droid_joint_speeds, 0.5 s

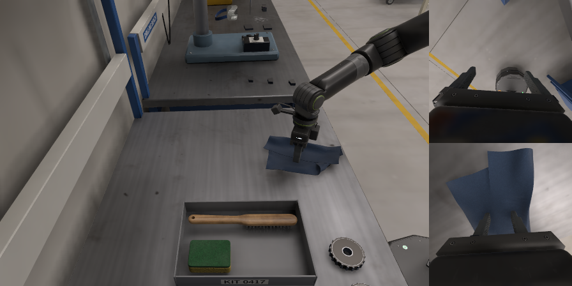R joints -1 49 75 50 -79 58, 367 -571 914, -1 0 -100, -94 -35 1, 46. L joints 44 9 54 10 -97 5, 641 234 995, 0 0 -100, 0 -100 0, 110. Torso joints 924. Camera 1010 -242 1547, -50 -57 -65, -72 69 -5

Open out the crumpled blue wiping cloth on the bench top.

[-0.04, 0.02, 0.01, 0.03, 0.02, -0.01, 0.67, 0.00, 0.00, 0.00, 0.00, 0.00, 0.00, 0.00, 0.000]
